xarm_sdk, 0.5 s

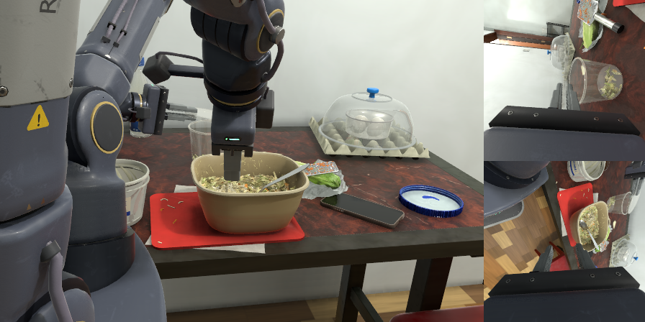R 274 140 984, 11 53 -84, 17 82 54, 46. L 266 666 896, 95 25 -18, -17 -7 -98, 8. Camera 165 -422 1201, 20 91 -36, 98 -19 5
right.set_servo_cartesian([273.7, 140.0, 984.3, 147.1, -0.2, 168.1])
right.set_gripper_position(352)
left.set_servo_cartesian([266.0, 665.7, 895.8, -100.5, -1.1, -75.0])
left.set_gripper_position(61)

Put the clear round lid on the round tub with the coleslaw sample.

right.set_servo_cartesian([273.8, 140.1, 984.3, 147.1, -0.2, 168.1])
left.set_servo_cartesian([280.5, 670.4, 882.7, -100.8, -0.9, -74.6])
left.set_gripper_position(0)
